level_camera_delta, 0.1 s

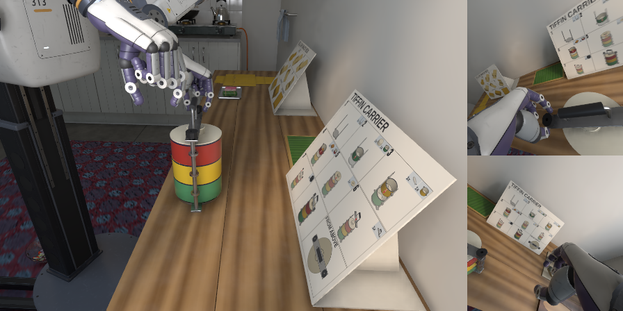R -115 140 449, 0 100 0, 99 0 -12, 25, tips 15 19 124, 15 75 125, 6 44 74, -10 40 66, -21 39 60. L -91 259 758, 0 100 0, -90 0 -43, 11, tips 3 -28 125, 27 -63 126, 7 -45 70, -10 -42 61, -21 -41 56. Base. Camera 473, 0 47 88, 100 -1 0

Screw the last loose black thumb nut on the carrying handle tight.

R500500500500500500499t500500500i501500500m500500500r500500500l501500500 L500500500500500500507t512505499i488497499m500500499r500500500l500500500
